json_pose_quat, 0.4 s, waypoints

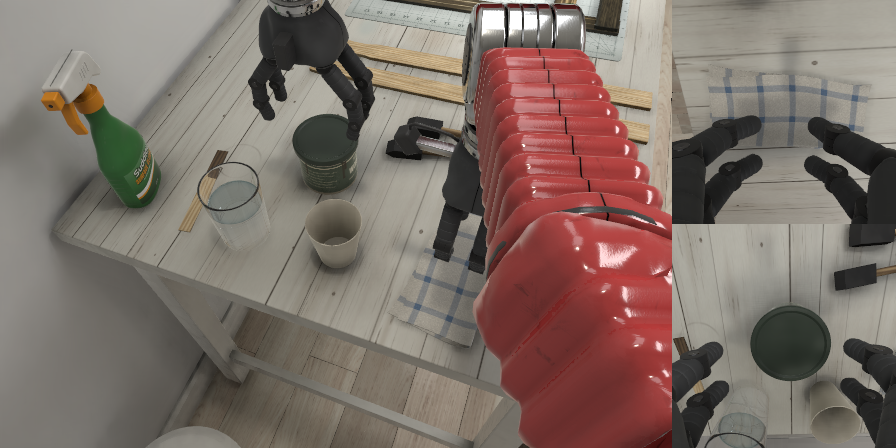R 727 -217 123, 0 0 -100, -100 0 0, 97, tips 18 -57 147, 18 56 147, -18 57 147, -18 -57 147. L 504 -126 83, 0 0 -100, -7 -100 0, 37, tips 18 26 147, 18 -26 147, -18 -26 147, -18 26 147. Camera 495 198 561, 27 -50 -82, -93 -37 -8
{"right": {"position": [0.727, -0.217, 0.123], "rotation": [0.002, 0.707, -0.707, 0.000], "gripper": 0.097, "thumb": [0.018, -0.057, 0.147], "index": [0.018, 0.056, 0.147], "middle": [-0.018, 0.057, 0.147], "ring": [-0.018, -0.057, 0.147]}, "left": {"position": [0.504, -0.126, 0.083], "rotation": [0.000, 0.999, -0.036, 0.001], "gripper": 0.037, "thumb": [0.018, 0.026, 0.147], "index": [0.018, -0.026, 0.147], "middle": [-0.018, -0.026, 0.147], "ring": [-0.018, 0.026, 0.147]}}

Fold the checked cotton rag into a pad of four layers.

{"right": {"position": [0.728, -0.217, 0.123], "index": [0.018, 0.057, 0.147]}, "left": {"position": [0.508, -0.124, 0.014], "rotation": [0.001, 0.998, -0.067, -0.002], "middle": [-0.018, -0.025, 0.147]}}
